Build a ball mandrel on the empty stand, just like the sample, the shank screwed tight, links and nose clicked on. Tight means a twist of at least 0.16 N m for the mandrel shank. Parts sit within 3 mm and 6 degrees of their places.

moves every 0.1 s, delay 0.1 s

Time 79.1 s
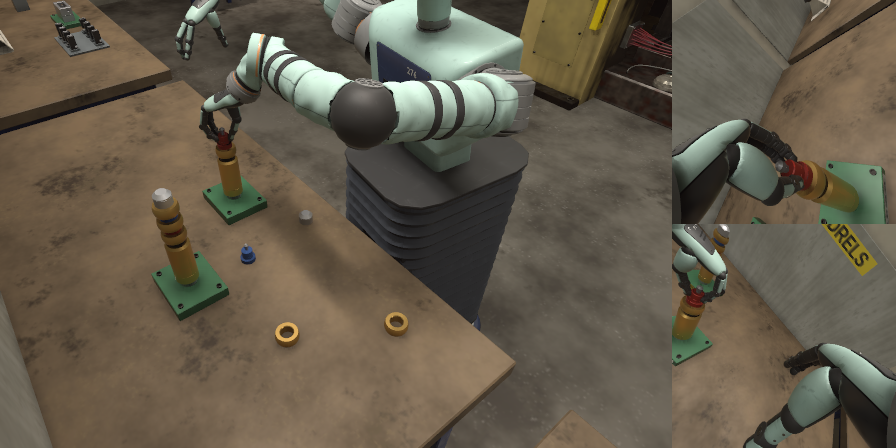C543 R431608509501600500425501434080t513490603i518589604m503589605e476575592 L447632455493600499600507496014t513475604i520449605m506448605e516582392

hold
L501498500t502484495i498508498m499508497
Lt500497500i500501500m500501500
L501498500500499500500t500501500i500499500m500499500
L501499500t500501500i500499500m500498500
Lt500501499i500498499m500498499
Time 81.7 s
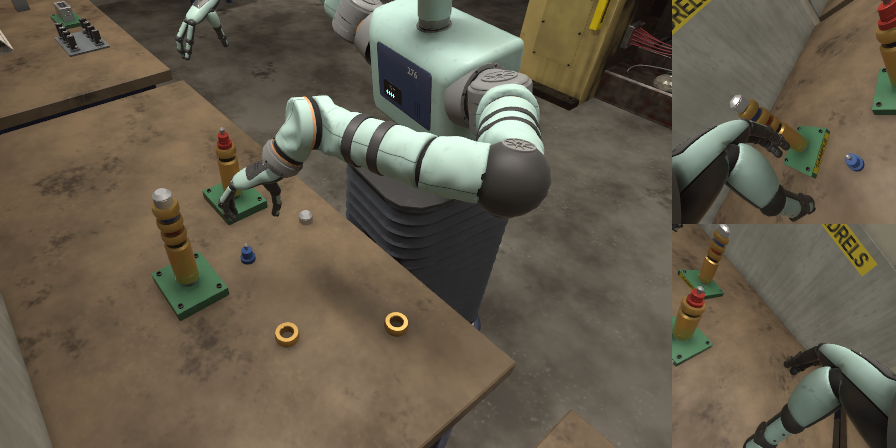C543 R431608509501600500425501434080t513490603i518589604m503589605e476575593 L472635397497600500599503513057t513495604i520426605m506426605e560586361

L518521457499495499500
L517524459500496499500
L516527462500496499500e519506498
L515530466
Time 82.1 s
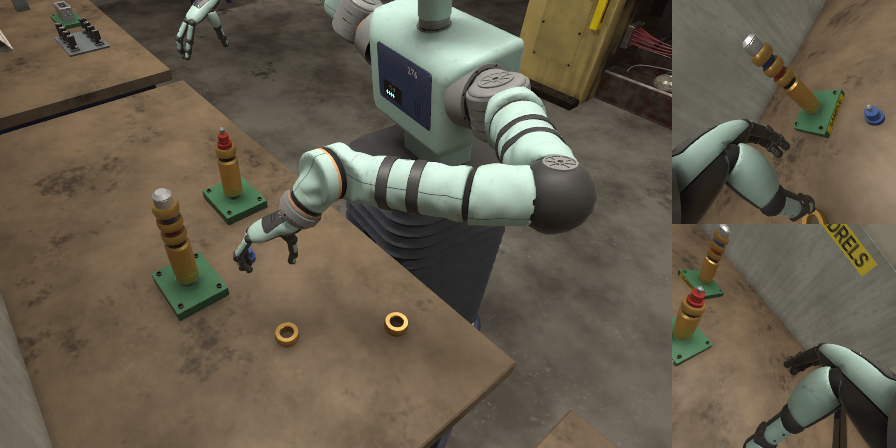C543 R431608509501600500425501434080t513490603i518589604m503589605e476575592 L480645377498600499598502520057t513495604i520426605m506426605e573590359

L513531472500498500500
L508528483
L504520493
L502511498
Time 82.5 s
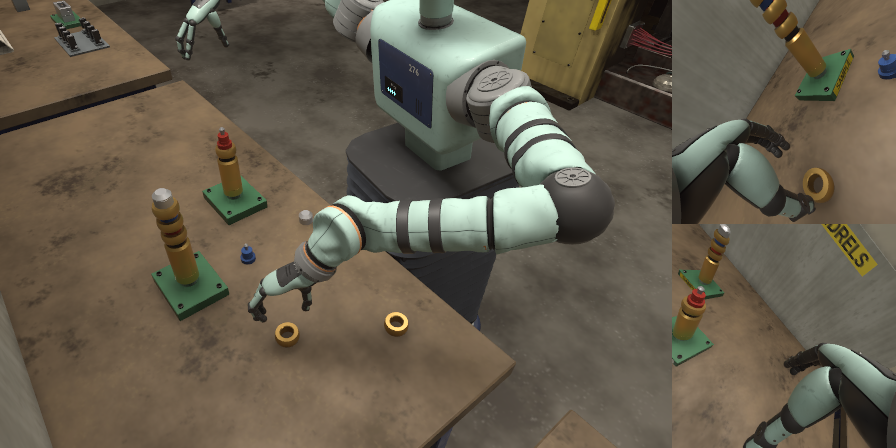C543 R431608509501600501425501434080t513490603i518589604m503589605e476574593 L485659365499600500597501523057t513495604i520426605m506426605e578593358

hold
hold
hold
hold
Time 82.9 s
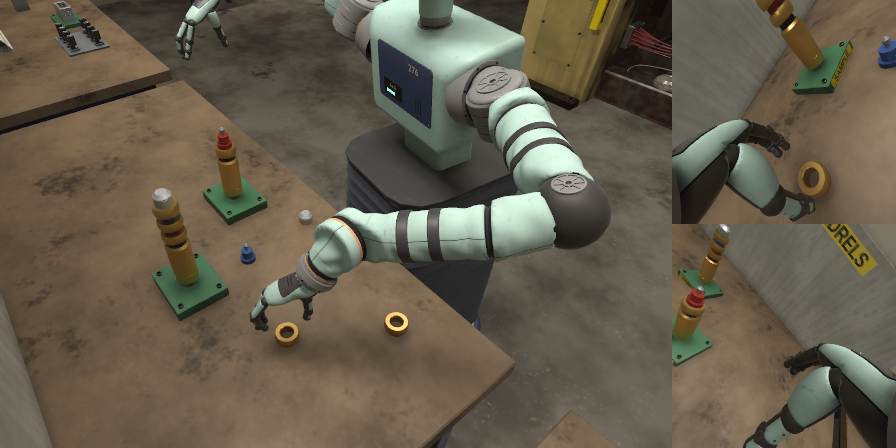C543 R431608509501600501425501434080t513490603i518589604m503589605e476574593 L485662365499600499597501523057t513495604i520426605m506426605e578595358

hold
L500498501
L499498501
hold
hold
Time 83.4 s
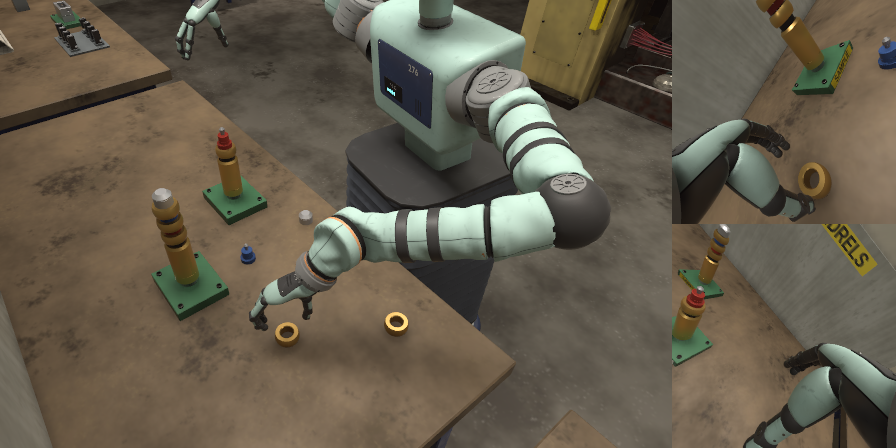C543 R431608509501600501425501434080t513490603i518589604m503589605e476574593 L485662365499600499597501523057t513495604i520426605m506426605e578595358

hold
L502506501
L502513501
L501517501
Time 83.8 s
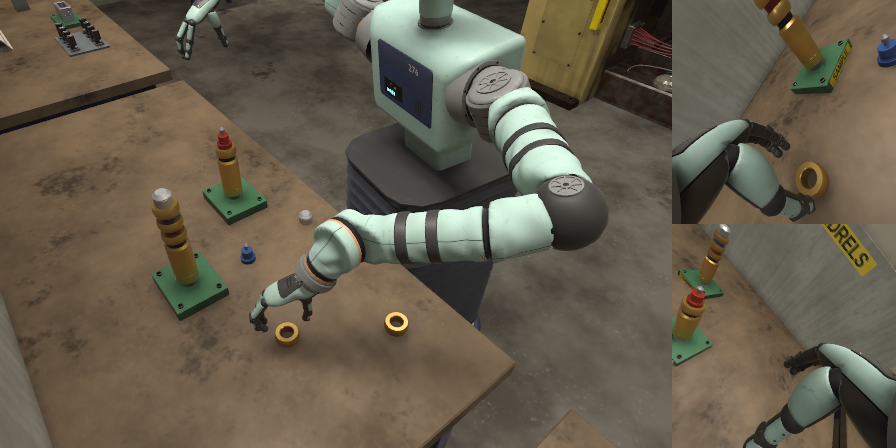C543 R431608509501600501425501434080t513490603i518589604m503589605e476574593 L485664365499600499597501523057t513495604i520426605m506426605e577595358

L501518501
L501515501
L501509501
L501504501
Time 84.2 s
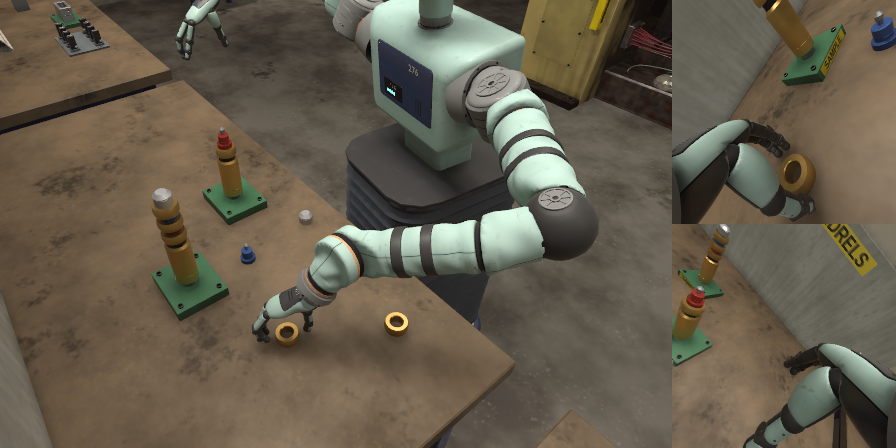C543 R431608509501600501425501434080t513490603i518589604m503589605e476574593 L485671365499600499597501523057t513495604i520426605m506426605e576600358

hold
hold
Lt500495500i500503500m500503500
Lt500489500i500509500m500508500
L501499501500501500500t500486500i500512500m500512500
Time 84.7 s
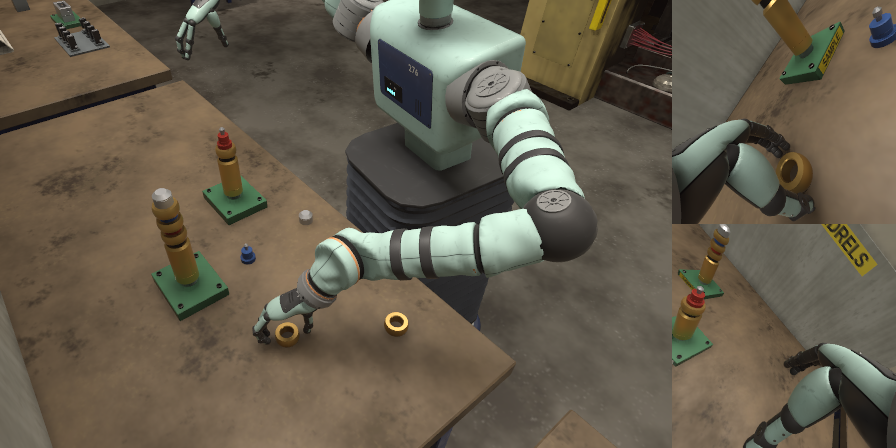C543 R431608509501600501425501434080t513490603i518589604m503589605e476574593 L485672365499600499597501523054t513494604i520427605m506427605e576601358

Li500512500m500512500
Lt500497500i499501500m500501500
Lt501487498i499504499m499504498
L501498500499499500500t502475494i498509498m499509497
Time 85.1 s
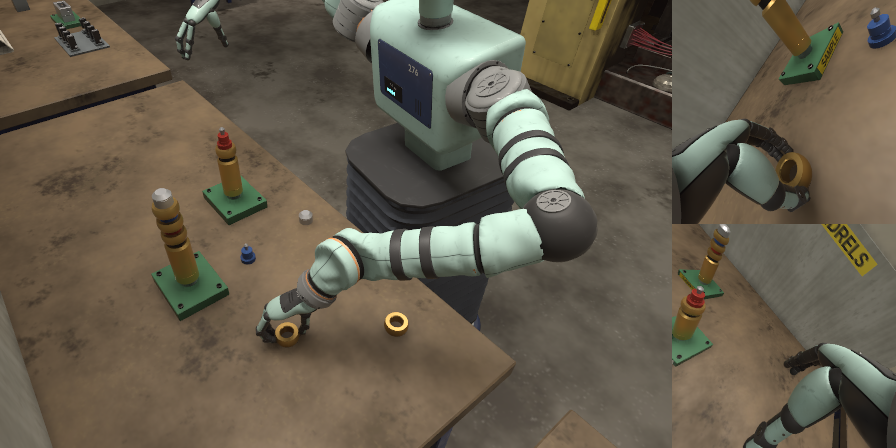C543 R431608509501600501425501434080t513490603i518589604m503589605e476574593 L485672365499600499598501522038t512486604i521436606m506435606e576600358

L500496500t503471491i499513497m499513496
L500488501i499514497
L500477503t503471490i498518496m500517495
L497464510
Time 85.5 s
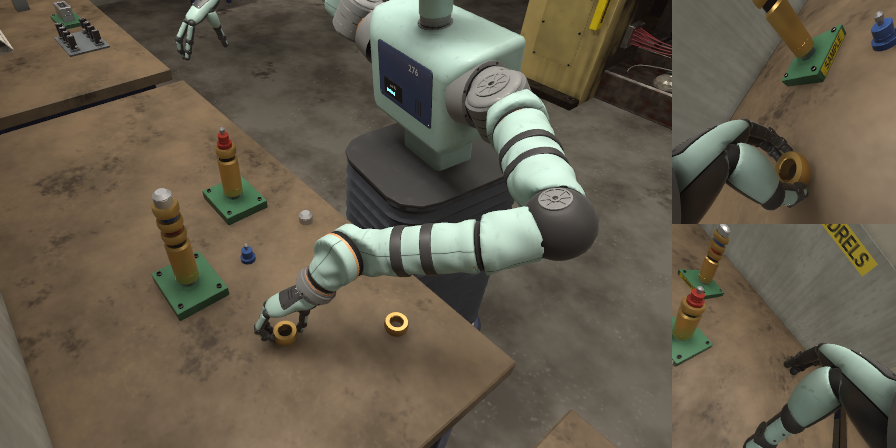C543 R431608509501600501425501434080t513490603i518589604m503589605e476574593 L485669365499600499597501523035t513483604i520435605m505434605e576600358

L494455519500501500500t502471490
L490455529500502500500i499516497m500515496
L486458535501503500500t502472491i499515497m500514496e481483503
L484462539501504500500t502474492i499514497m500513496
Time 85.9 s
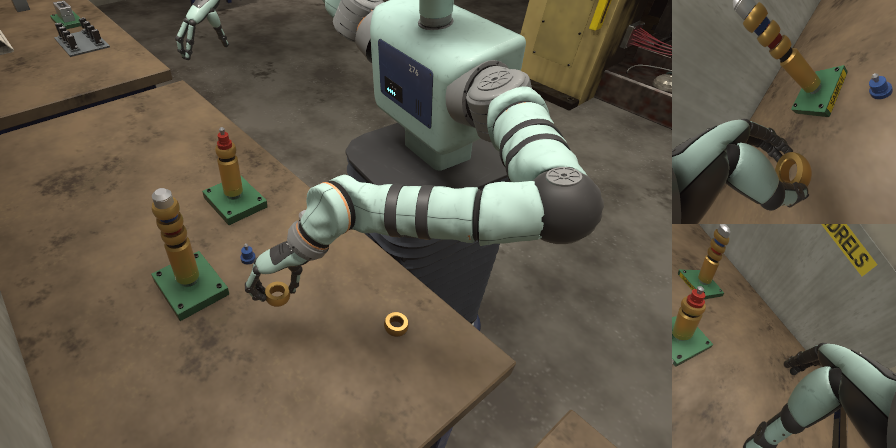C543 R431607509501600501425501434080t513490603i518589604m503589605e476574593 L481651375499600499598502521035t513483604i520437605m505435605e575593358

L484465542500505500500t502476493i498513497m500512497
L484469545500505500500t502477494i498512498
L483471547500505500500t502478494m500511497
L482473548500506500500i498511498
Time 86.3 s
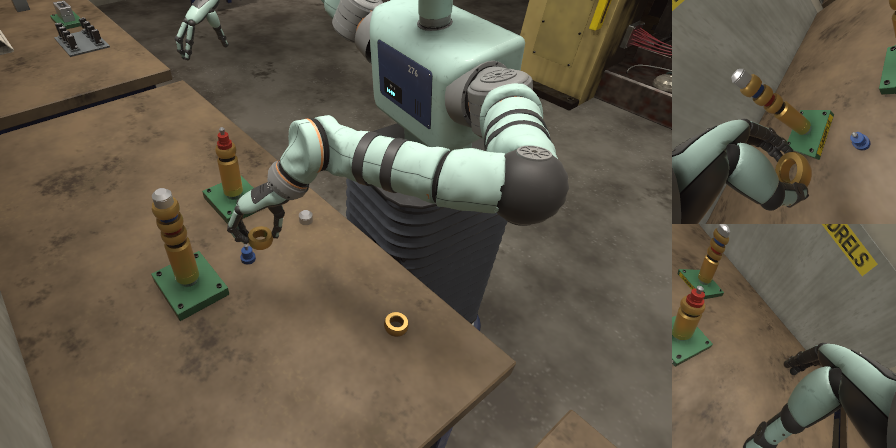C543 R431608509501600501425501434080t513490603i518589604m503589605e476574593 L474639391499600499599501515035t512484604i520437605m506435605e564587360

L482476547500506500500t501479494
L482478548501505500500i499511498
L483480549501505501500
L483481549500506501500t502478494
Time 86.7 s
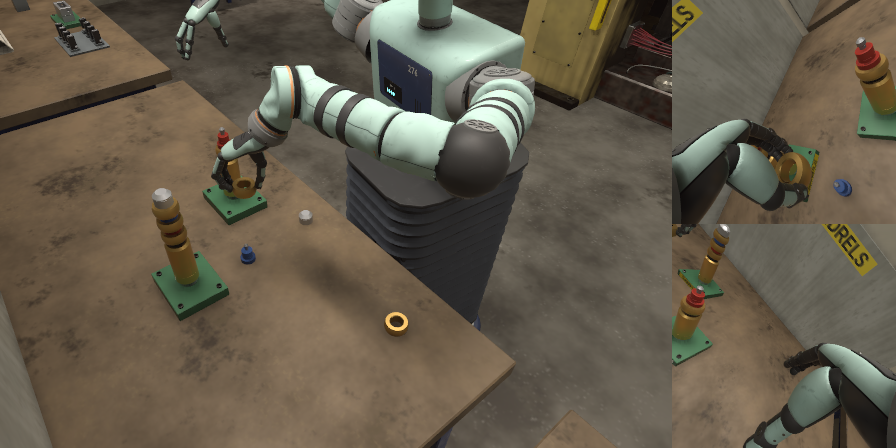C543 R431608509501600501425501434080t513490603i518589604m503589605e476574593 L464627415499600499600501506035t512484604i520436606m506435605e547582366

L483483550500506500500
L482485550500504501500
L481487550500504501500
L482490549
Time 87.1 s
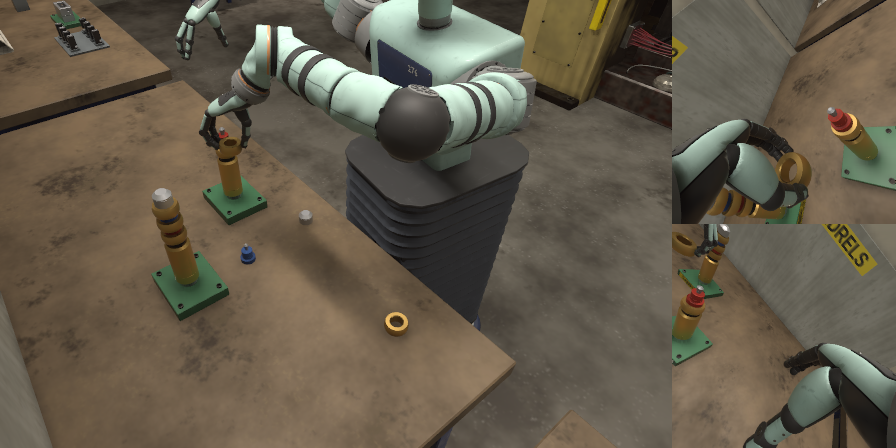C543 R431608509501600501425501434080t513490603i518589604m503589605e476574593 L455621437499600499600501498035t512484604i521437606m506435605e530577378

L484494545501502501500
L489501533
L494505520
L498504509
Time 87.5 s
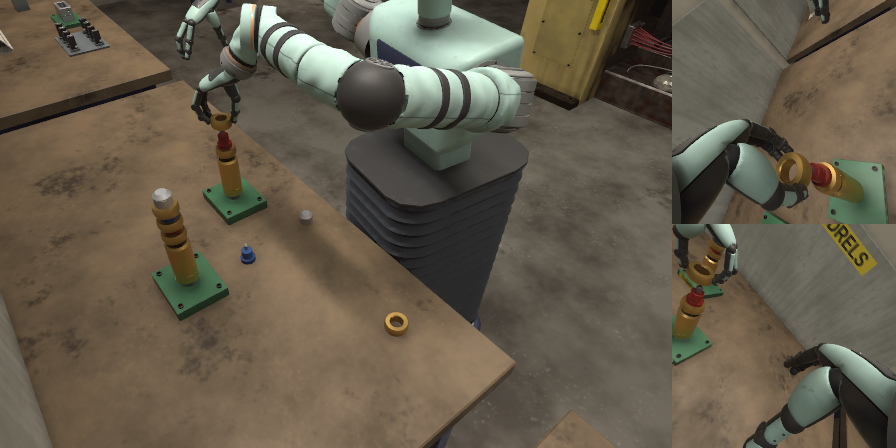C543 R431608509501600500425501434080t513490603i518589604m503589605e476574593 L448621454499600499600501496035t512484604i521437606m506435605e518575392

hold
hold
hold
hold
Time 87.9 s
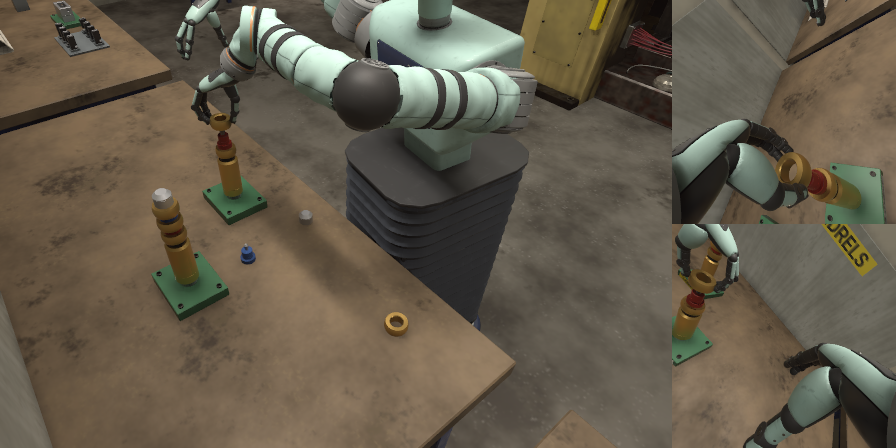C543 R431608509501600501425501434080t513490603i518589604m503589605e476574592 L448621456498600500600502496035t512484604i521437606m506435605e517575394

L501498500
L501500500
L501504500500500499500
L501508500500500498500
L501510500
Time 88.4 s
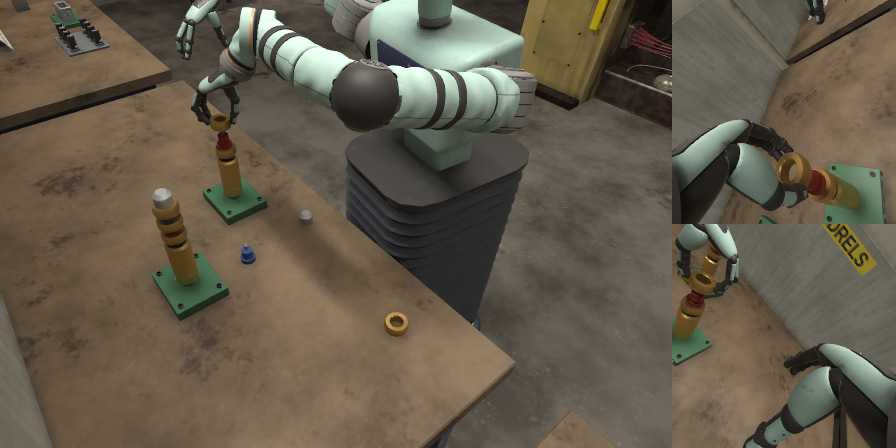C543 R431608509501600500425501434080t513490603i518589604m503589605e476574593 L448623456499600499600501496035t512484604i521437606m506435605e516576394

L501510500
L502510500
L502509499
L501509500
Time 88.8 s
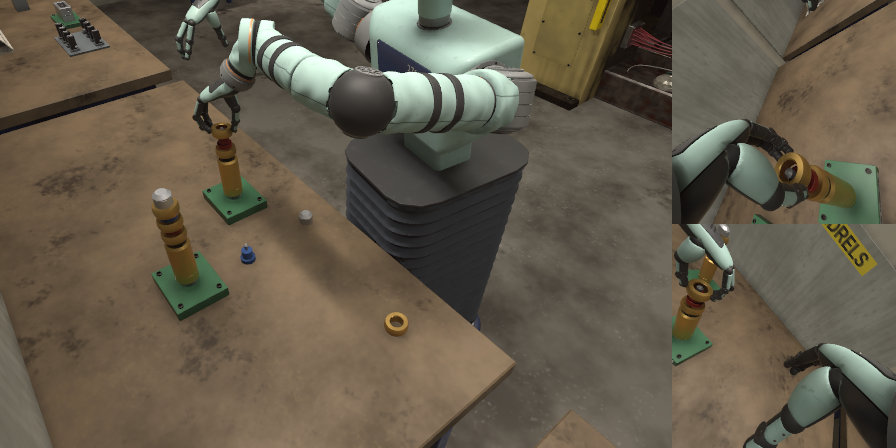C543 R431608509501600500425501434080t513490603i518589604m503589605e476574593 L448628456500600499600500496035t512484604i521437606m506436605e515579394

L501506500
L502503500
hold
hold
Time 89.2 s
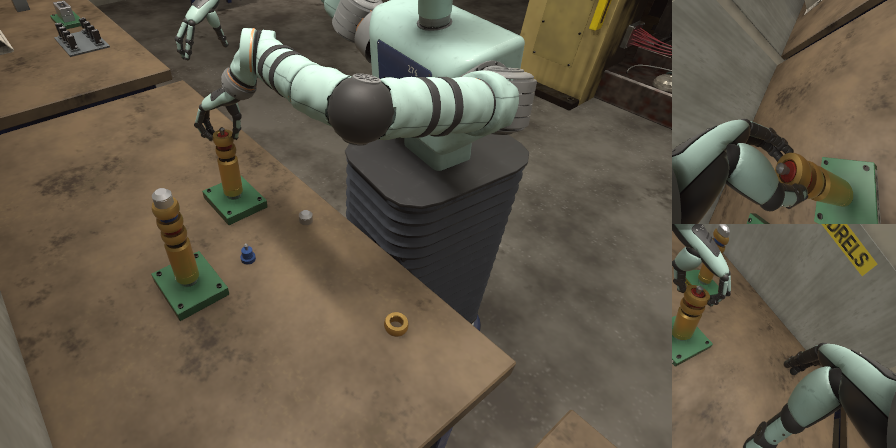C543 R431608509501600500425501434080t513490603i518589604m503589605e476574593 L448631456500600499600500496035t511484604i521437606m506436605e515581394

L501500500t502488498i499506499m500506499
L501500500500499500500t501500500i500501500m500501500
Lt500501500i500499500m500499500
L502499501500499500500t500501500i500498500m500498500
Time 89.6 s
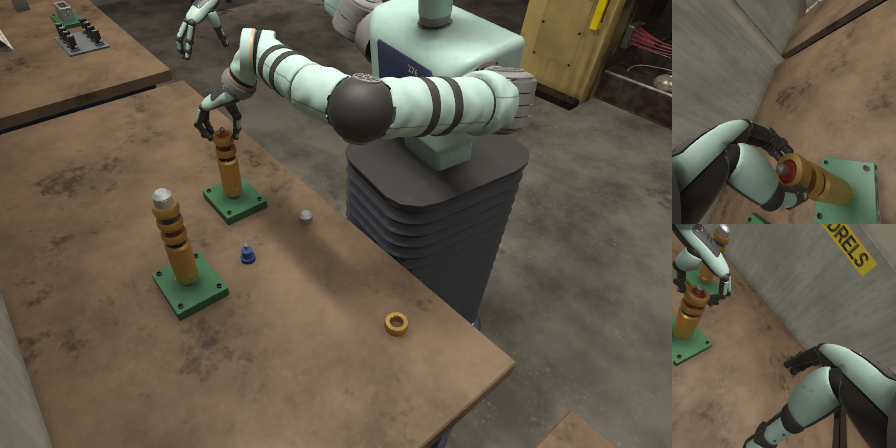C543 R431608509501600500425501434080t513490603i518589604m503589605e476574593 L448631456500600500600500496037t511485604i521437606m506435605e515581394

L502498500t500501500i500497500m500498500
Lt500502500i500497500m500497500
L502497499500499500500t501508500i500493500m500493500
L502495500t501507500i499495500m500494500
